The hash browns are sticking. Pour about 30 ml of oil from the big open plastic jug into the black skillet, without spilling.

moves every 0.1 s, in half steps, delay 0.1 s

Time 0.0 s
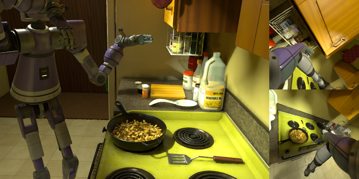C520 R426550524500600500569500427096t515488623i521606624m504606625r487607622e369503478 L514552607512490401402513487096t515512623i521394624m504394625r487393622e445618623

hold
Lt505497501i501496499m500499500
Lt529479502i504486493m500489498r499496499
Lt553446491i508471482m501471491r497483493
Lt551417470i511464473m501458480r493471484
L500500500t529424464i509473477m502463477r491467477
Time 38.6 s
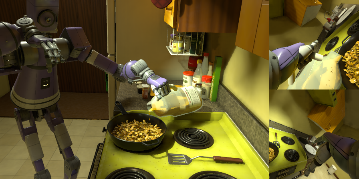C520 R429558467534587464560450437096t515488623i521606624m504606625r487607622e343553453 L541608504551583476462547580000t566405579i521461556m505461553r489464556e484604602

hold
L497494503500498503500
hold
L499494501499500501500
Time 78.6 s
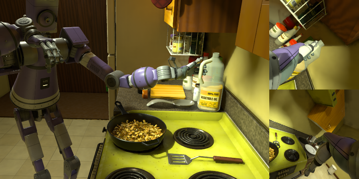C520 R428558467534587464559450437096t515488623i521606624m504606625r487607622e343553453 L595581541592500461461500408000t565404579i525421604m502420611r487422606e478604567

Li499516495
Li499515495m497469499
Lm498470499
Li499515495m499470499
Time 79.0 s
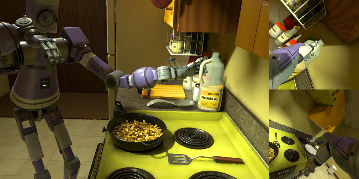C520 R428558467534587464559450437096t515488623i521606624m504606625r487607622e343553453 L595581540592500461461500408000t565404579i524422604m502419612r487422606e478604567

Li499514496
Lm500470499
Li499513496m501470499
hold
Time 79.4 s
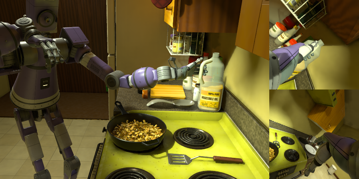C520 R428558467534587464559450437096t515488623i521606624m504606625r487607622e343553453 L596581540592500460460500408000t565404579i524422604m502418612r487422606e478604567

Li499512496m502471499
hold
Lm503471499
Li498512496m502472499
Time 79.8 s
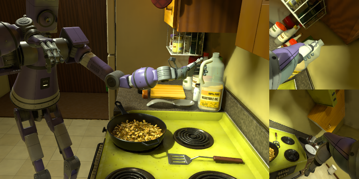C520 R428558467534587464559450437096t515488623i521606624m504606625r487607622e343553453 L596581540592500460460500408000t565404579i524421604m503418612r487422606e478604567

Li498511497
Lm503472499
hold
Li499510497
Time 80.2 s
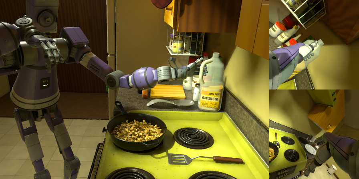C520 R428558467534587464559450437096t515488623i521606624m504606625r487607622e343553453 L596581540592500460460500408000t565404579i523421604m503417612r487421606e478604567

Lm504473499
Lr500501499
Lm505474499
Li498510497
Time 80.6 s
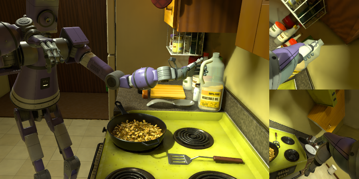C520 R428558467534587464559450437096t515488623i521606624m504606625r487607622e343553453 L596582540592500460460500408000t565404579i524420605m503417612r487421606e478604567

Lm506474498
hold
Li498509497m507475498
Lm507475499
